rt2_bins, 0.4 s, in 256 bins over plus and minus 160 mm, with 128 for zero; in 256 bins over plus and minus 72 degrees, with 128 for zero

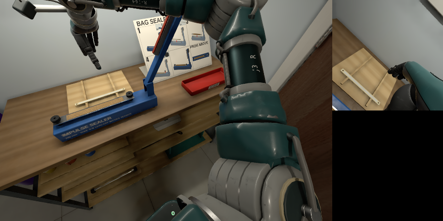R 614 -120 231, 0 0 -100, 100 0 0, 96, tips 15 -12 123, 21 106 124, 4 106 125, -13 107 122, -28 104 102. Base. Camera 113 -53 471, 51 -40 -77, -62 -79 0

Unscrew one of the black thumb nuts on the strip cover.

0 128 129 128 128 128 128 0 128 128 128 128 128 128 128 128 128 128 128 128 128 128 128 108 107 127
